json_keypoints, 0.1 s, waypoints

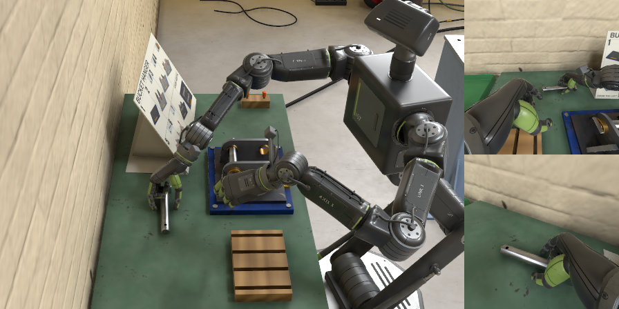R 703 9 865, 8 47 -88, 98 -17 0, 27, tips 15 18 125, 15 77 125, 7 43 74, -10 40 66, -22 39 60. L 557 158 1019, 1 -58 -81, -100 -2 1, 29, tips 15 -16 124, 15 -77 125, 6 -43 74, -10 -40 66, -21 -39 60. Base. Camera 928 1309 2072, -24 -75 -61, -96 28 3
{"right": {"points": [693.1, -46.8, 971.1, 679.6, 13.2, 865.4, 726.2, 5.0, 865.4], "thumb": [14.9, 17.5, 124.7], "index": [15.2, 76.5, 125.2], "middle": [6.5, 43.2, 74.1], "ring": [-10.1, 40.4, 66.0], "little": [-21.6, 38.7, 59.7]}, "left": {"points": [556.8, 228.1, 1116.9, 532.7, 157.7, 1019.6, 582.1, 158.5, 1019.3], "thumb": [14.9, -15.9, 124.1], "index": [14.7, -77.4, 125.5], "middle": [6.0, -43.2, 74.1], "ring": [-9.8, -40.1, 65.9], "little": [-21.2, -38.9, 59.8]}, "base": [0.0, 0.0, 0.000]}

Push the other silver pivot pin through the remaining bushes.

{"right": {"points": [694.4, -46.7, 969.4, 680.2, 13.1, 863.6, 727.0, 5.6, 863.7], "thumb": [15.0, 17.3, 124.7], "middle": [6.5, 43.1, 73.7], "ring": [-10.2, 40.5, 65.7], "little": [-21.3, 38.7, 59.8]}, "left": {"points": [556.3, 227.4, 1117.4, 532.5, 157.7, 1019.5, 582.1, 158.4, 1019.5], "thumb": [14.5, -15.5, 124.1], "index": [14.7, -77.1, 125.4], "middle": [6.0, -43.2, 73.4], "ring": [-9.9, -40.2, 65.9], "little": [-21.0, -38.8, 59.8]}, "base": [0.4, 0.0, 0.001]}
